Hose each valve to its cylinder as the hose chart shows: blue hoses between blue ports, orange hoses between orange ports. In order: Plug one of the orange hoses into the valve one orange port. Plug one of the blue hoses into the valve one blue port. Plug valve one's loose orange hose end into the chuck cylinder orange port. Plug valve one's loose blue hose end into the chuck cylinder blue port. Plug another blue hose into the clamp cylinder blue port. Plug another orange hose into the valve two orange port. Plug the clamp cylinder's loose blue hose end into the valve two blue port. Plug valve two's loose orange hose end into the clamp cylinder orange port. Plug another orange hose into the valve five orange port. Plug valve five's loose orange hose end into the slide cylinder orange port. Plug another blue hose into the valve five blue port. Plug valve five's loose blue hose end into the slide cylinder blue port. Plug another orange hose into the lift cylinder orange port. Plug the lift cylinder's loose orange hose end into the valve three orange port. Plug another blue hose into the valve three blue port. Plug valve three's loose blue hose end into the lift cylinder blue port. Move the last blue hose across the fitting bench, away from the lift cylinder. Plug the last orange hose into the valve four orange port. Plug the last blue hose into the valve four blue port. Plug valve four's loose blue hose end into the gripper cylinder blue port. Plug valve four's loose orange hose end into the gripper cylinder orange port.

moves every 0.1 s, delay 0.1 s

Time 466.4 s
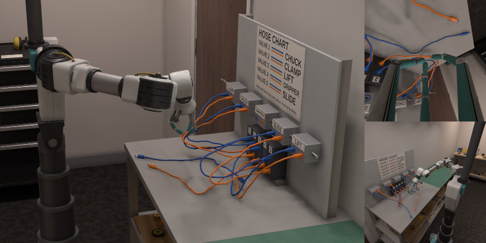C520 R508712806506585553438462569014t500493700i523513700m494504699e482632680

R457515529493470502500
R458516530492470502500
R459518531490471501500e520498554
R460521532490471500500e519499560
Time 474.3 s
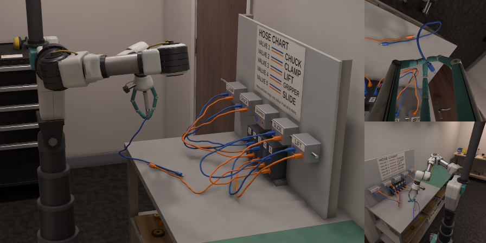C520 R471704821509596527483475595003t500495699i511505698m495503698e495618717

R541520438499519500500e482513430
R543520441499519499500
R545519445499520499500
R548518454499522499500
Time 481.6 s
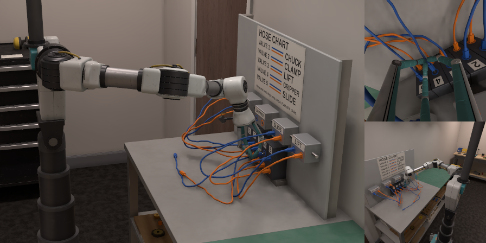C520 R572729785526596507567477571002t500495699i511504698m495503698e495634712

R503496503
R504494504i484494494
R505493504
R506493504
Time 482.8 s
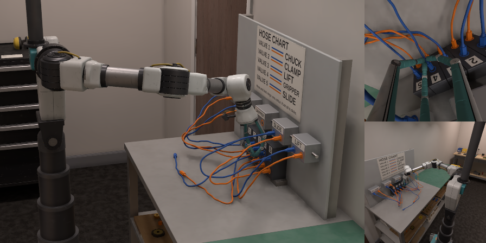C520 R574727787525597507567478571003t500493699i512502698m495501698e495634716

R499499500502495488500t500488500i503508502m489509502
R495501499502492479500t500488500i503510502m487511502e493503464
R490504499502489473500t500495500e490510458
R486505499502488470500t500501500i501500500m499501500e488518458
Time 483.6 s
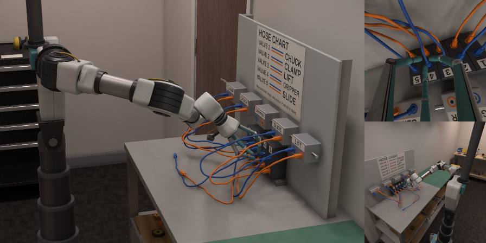C520 R573728786568571518531450581022t500483699i515509700m485509700e490642696

R493506500498490466500e484544487
R494506499497492465500e486542496
R495507499497494466500e488539503
R495507500497495470500e491534507
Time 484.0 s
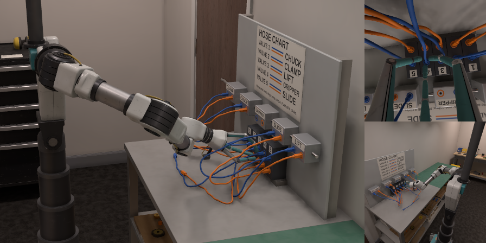C520 R573728787588541525501446584022t500483699i515508700m485508700e485656692

R496505501498496477500
R497502500498498486500
R498500500499499493500
hold
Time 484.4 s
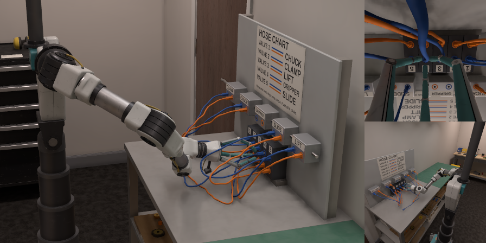C520 R572729787594519528485451586021t500483699i514509700m485508700e482666694

hold
Ri501499499
hold
R499499501
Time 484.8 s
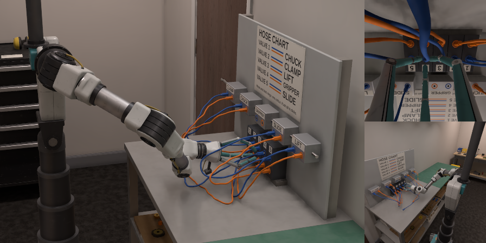C520 R572728787594518528484451586021t500483699i514509699m485508700e482667694

hold
Rt500502500i498498501m501499500
Rt500508501i493495501m509495500
Ri493495501
Rt500508500i495496500
Rt500504499
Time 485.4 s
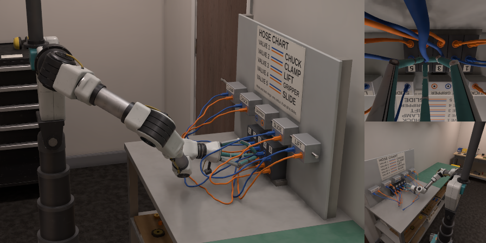C520 R572729787594518528484451586007t500490700i508505700m492504700e482667695

hold
hold
hold
hold
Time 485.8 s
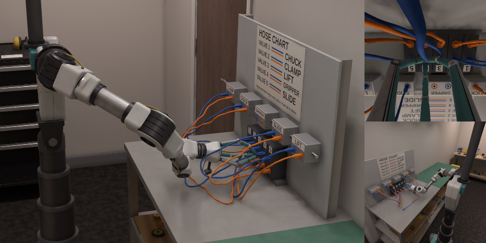C520 R572729787594518528484451586005t500491700i508505700m493504700e482667695

hold
hold
R502499502
R506499503
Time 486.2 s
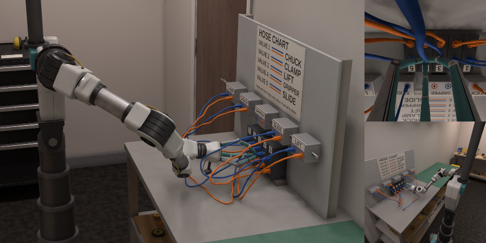C520 R572729787594518528484451586005t500491700i508505700m493504700e482667695

R509498504
R512496503m502499499
R514495503t500503499i497498499m503498499
R516495502t500506499i493498498m503498500
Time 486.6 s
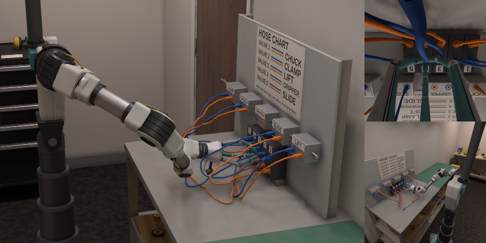C520 R574729788594518528484451586004t500491700i509504700m494503699e482667696

R517495502t500509498i489497497m501499503
R518495502t500512498i485497496m500499503
R518495502t500513497i484498496
Rt500514496i482498495m498498503
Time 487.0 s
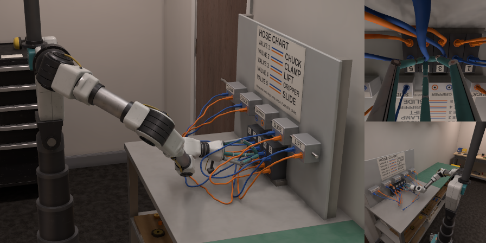C520 R575728788594518528484451586002t500492701i511504701m498502697e483666696

hold
hold
hold
hold
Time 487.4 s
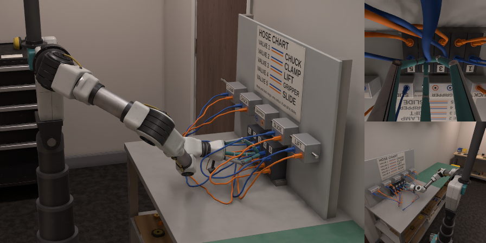C520 R576728788594518528484451586002t500494700i510506701m498504697e483666696

hold
R508499502
R503500502
R498502502t500499499m495499503e500501501
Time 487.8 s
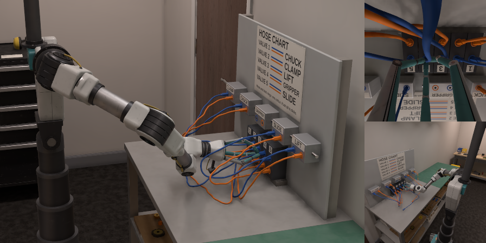C520 R576728787594518528484451586002t500494700i510506701m498504698e483666696

R494503502t500499498m492498504e500501501
R494502501t500498498m491497504
Rt500502497i487495495m492498503
Rt500505497m499500500
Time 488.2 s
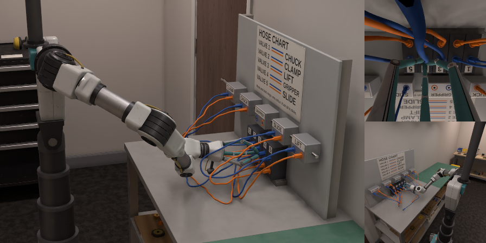C520 R574728788594518528484451586005t500490699i497507698m490502701e483667696

Rt500504499m506502498
Rt500502501m508502497
Ri514498502
Rt500501501i513497501m507502498
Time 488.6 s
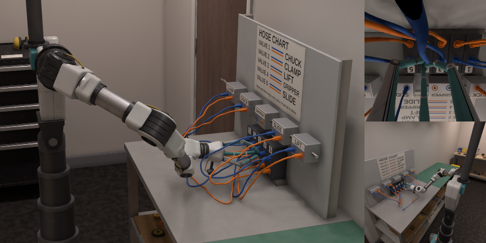C520 R574729788594518528484451586006t500493699i494507697m488501701e483667696

R498499501i513498501
Ri515497501
Ri517496503
Rt500503500i518497503
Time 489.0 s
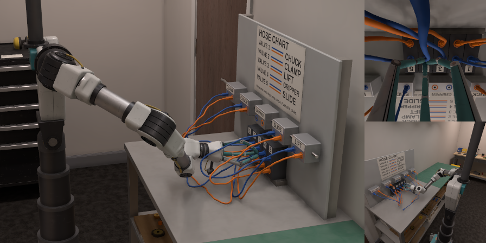C520 R574728787595517528484451586003t500492700i505507697m494503700e483667696

Rt500504499i514503502
Rt500504499i509509501
Rt500503498i505507500m501499500
Rm502499500
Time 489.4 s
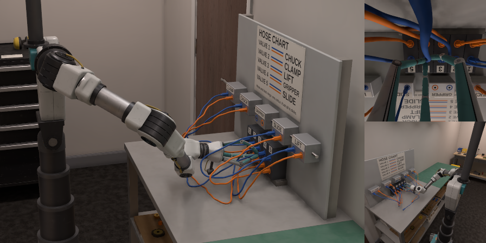C520 R574729787595518528484451586011t500495700i521511699m494504700e483667696

Rt500501499i502501500m503498500
Rt500499499m503498499
Rt500498500
Rt500499501m503498498
Rm504499497
R497498501500499499500m505499497
R496496500t500501500
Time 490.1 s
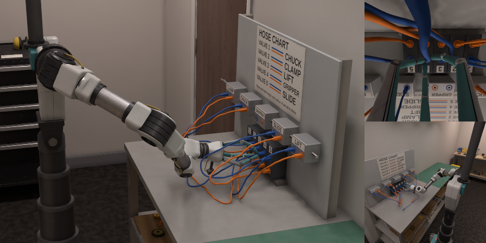C520 R574729787594518528484451586013t500493700i521513699m494503699e483667696

R494491499m506500499
R491484498m503500500
R487475499m499500501
R483467501e499485485
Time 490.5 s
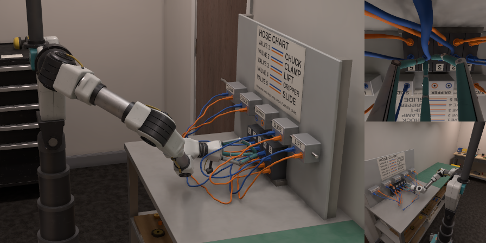C520 R573727787594517528483451585012t500493700i522512699m497504698e482666694

R480460503m498500501e500482485
R476456506500500501500e500480485
R470458510499499507500e500478484
R463462515499498514500e501474486
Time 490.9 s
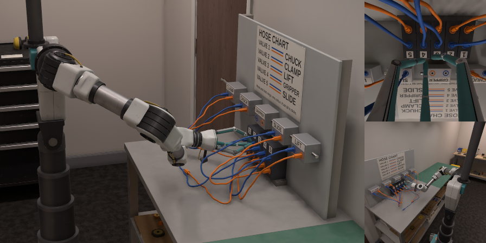C520 R567715788594517529483451585014t500493700i523513699m495504700e482660689

R454471521497497523500e504469490
R447480527496495529500e507465496
R442490530493492533500
R439497531492488534500
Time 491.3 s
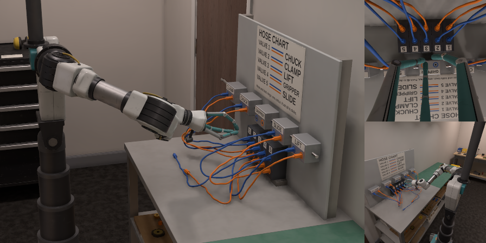C520 R552706794587539531492450586014t500493700i523513699m495504700e483650686

R438501532491484532500
R438503532490481529500
R440504532489478526500
R440506532488476523500
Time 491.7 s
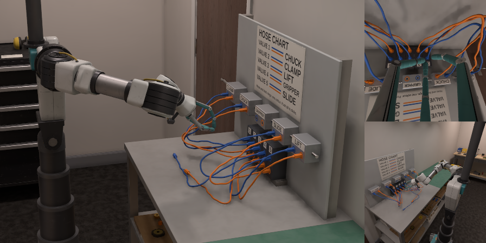C520 R530708805560570538495456590014t500493700i523513699m495504700e487639689

R441509532488475519500e512468529
R442514532488475516500
R446523530489476513500
R451533527490478511500
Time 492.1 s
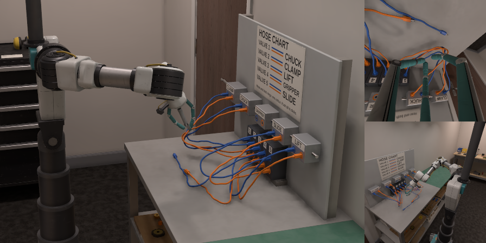C520 R508712816530587540477466591014t500493700i523513699m495504700e491628699

R458543523491480508500
R466550519493482506500e507516534
R475553515495484505500
R485551513496486504500
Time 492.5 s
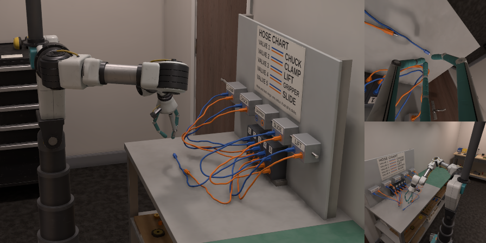C520 R492726824511593535458473587014t500493700i523513699m495504700e495630713

R498543511497489503500
R510534510497491502500
R521522510497494502500
R527513510497496502500
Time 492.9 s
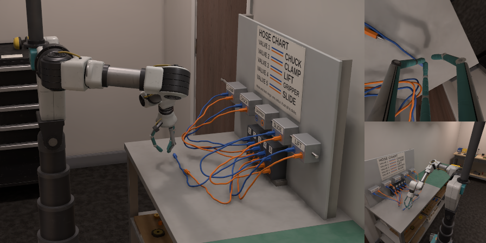C520 R489742828502595531447474581014t500493700i523513699m495504700e496637722

R525505509
R520501507
R510499504499500500500e500497506
R504499502e500497503
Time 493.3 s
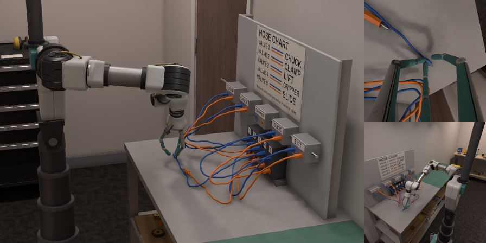C520 R498746831498596529445475579014t500493700i523513699m495504700e496637727

Re500498501
hold
hold
hold
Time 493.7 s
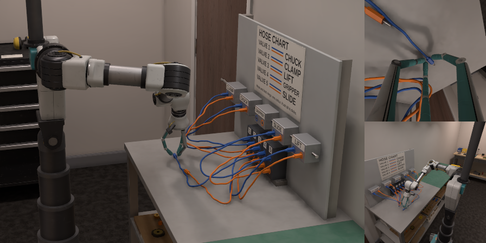C520 R499746831498596528445476580014t500493700i523513699m495504700e496636728

hold
R501502500500495500500
R503505499499490500500
R503510499499487500500
R502512500499488500500
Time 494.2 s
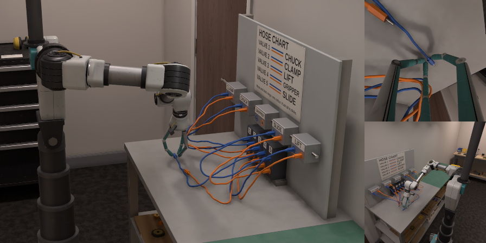C520 R500747831496596528439476576014t500493700i523513699m495504700e496637728

R500513500
R499510500
R499506500500499500500
hold
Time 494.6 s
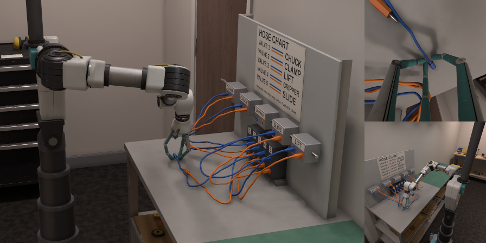C520 R500751831494596527433476570013t500494699i523513699m495504700e496639730

Rt500498501
Rt500496502
Rt500495502
Rt500499501i491495501m505496496
Rt500504499i485492495
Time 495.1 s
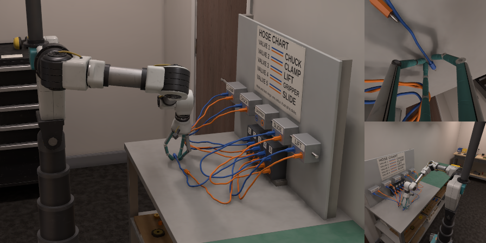C520 R500751831494596527433476570013t500495699i523513699m495504700e496639730

Rt500507497i485492495
Rt500510496i485491494
Rt500511496i486491494
Rt500512496
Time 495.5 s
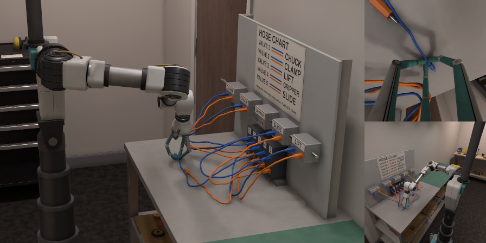C520 R501752831494596527433476570003t500497698i512508697m495505698e496639730

Rt500513495
Rt500510497
Rt500504499m505495498
Rt500503499
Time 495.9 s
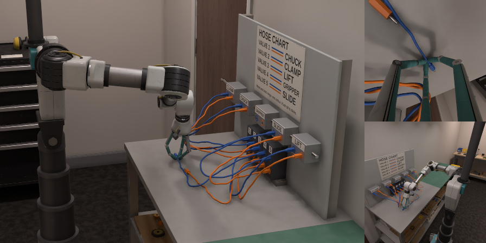C520 R501752831494596527433476570003t500498698i511509697m495505698e496639730

hold
Rt500505498
Rt500506498
Rt500507498
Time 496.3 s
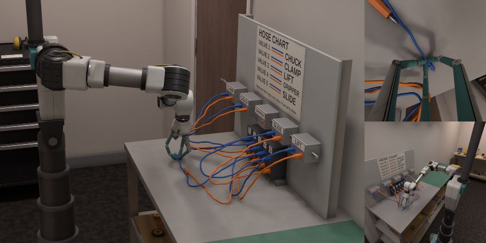C520 R500752831494596527433476570003t500497698i511508697m495505698e496639730

Rt500508497
R498501500t500509497
R494500499t500510497
R488497497t500511497i487491495e501495497
